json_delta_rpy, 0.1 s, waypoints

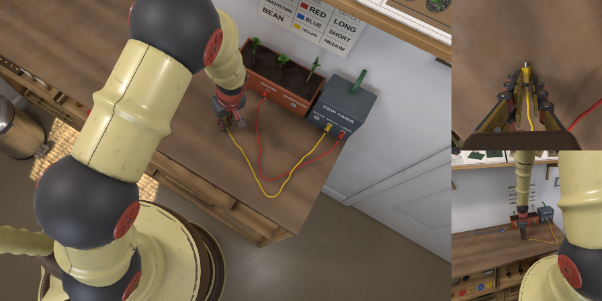R 536 49 26, 2 3 -100, 87 -50 0, 12. Base. Camera 140 -157 986, 31 15 -94, 53 -85 4

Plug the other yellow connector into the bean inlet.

{"arm": {"position": {"x": 15.3, "y": 6.9, "z": 26.4}, "rotation": {"roll": 0.1, "pitch": 0.2, "yaw": -10.4}, "grip": 0.00}, "base": {"forward": 0.3, "left": -0.3, "turn_left": 0.0}}
